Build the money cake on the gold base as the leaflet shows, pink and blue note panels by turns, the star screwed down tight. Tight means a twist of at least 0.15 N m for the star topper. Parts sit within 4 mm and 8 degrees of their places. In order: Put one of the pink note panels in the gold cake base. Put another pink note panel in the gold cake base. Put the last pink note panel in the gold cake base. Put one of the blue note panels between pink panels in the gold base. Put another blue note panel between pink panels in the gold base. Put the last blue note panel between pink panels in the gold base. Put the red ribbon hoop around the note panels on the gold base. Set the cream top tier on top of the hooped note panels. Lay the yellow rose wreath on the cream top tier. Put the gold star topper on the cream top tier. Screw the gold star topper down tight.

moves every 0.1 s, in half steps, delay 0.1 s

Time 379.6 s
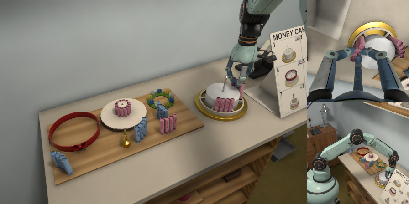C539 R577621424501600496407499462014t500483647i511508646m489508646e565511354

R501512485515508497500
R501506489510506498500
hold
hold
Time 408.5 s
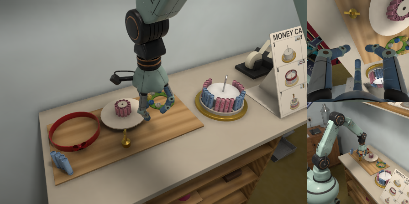C539 R493609369502600500547499588044t500470646i526515646m474515647e530485319

R388512450500552504500
R387512449498554504500
R387512449499554502500
R388512450501552503500
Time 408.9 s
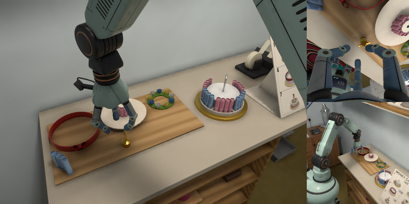C539 R468611358502600500578499563044t500470646i526515646m474515647e519489317

R388512450501554503500
R387512449500554504500
R388512450498552504500
R401510457499546502500
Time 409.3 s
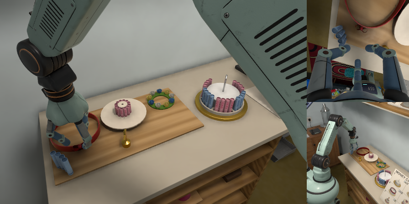C539 R444614347501600500596499527044t500470646i526515646m474515647e506497314

R418508463501540503500
R453504478501524503500
R486502493
hold
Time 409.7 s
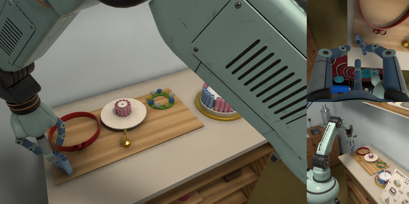C539 R429615341501600501600499504044t500470646i526515646m474515647e497505311

hold
R507516504500502500500
R512532507500504500500
R511540506500504500500
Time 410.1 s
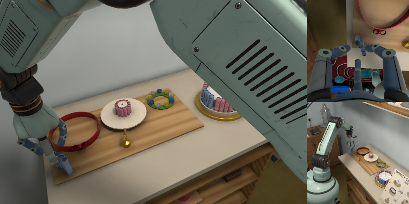C539 R430618341500600500600500503044t500470646i526515646m474515647e496505311

R504538502t500506500i495497500m506497500
R500524500t500512500i490494500m511494500
Rt500512500i490494500m511494500
Rt500512500i490494500m511493500
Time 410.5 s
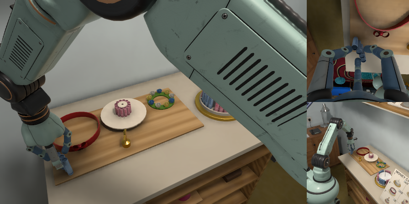C539 R431624342500600500600500502029t500478647i520512647m480511647e495508313

Rt500501500i498499499m503499499
Rt500499499i498499498m501500498
R502496501
R510476503t500503499i495497498m503499499
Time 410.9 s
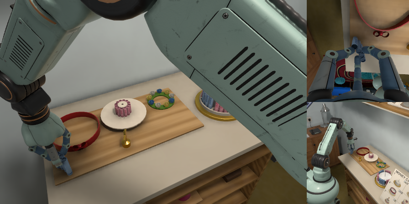C539 R431624342500600501600500502019t500482646i517510646m486508646e495508313

R524456510
R552444525500496500500
R580444537500494500500
R597450547500492500500i497498499
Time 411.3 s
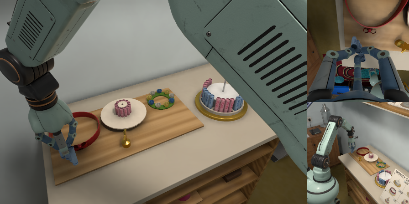C539 R439614346500600501600500503016t500485646i516509646m487506646e501501313

R605456550498492499500
R606462551499494497500
R605466553501494498500
R604468557501492498500
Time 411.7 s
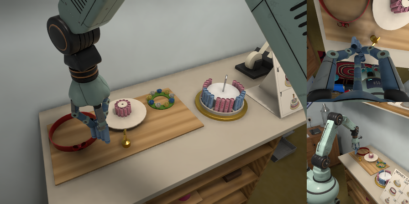C539 R462605357499600500600501509016t500485646i516509646m487506646e516490314

R604472559499492497500
R605476562499492497500
R604478564501492498500
R604482564501492498500
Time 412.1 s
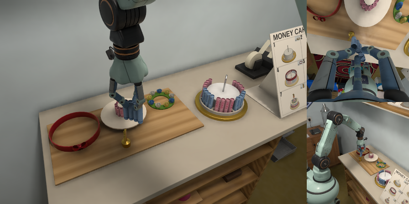C539 R485599370499600500599501515015t500485646i516509646m487506646e528484315

R603484566501492498500
R600490568501492498500
R600494573501494498500
R599498574501494498500
